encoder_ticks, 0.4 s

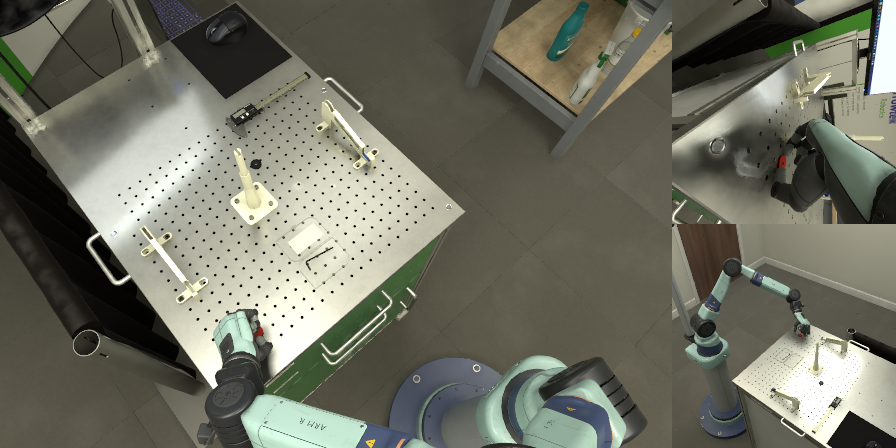R joints -76 42 -38 86 -30 53 49, 485 328 1, 5 -57 -82, 100 9 0, 9, tips 17 29 107, 18 63 109, 6 44 67, -10 40 60, -21 40 54. Camera 246 349 914, 31 -27 -91, -66 -76 1
1180,2528,1617,3029,1703,2651,2603,9,17,29,107,18,63,109,6,44,67,-10,40,60,-21,40,54

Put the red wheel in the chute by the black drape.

1180,2515,1616,3023,1702,2665,2591,3,17,32,105,19,56,106,6,45,65,-10,41,58,-21,40,53
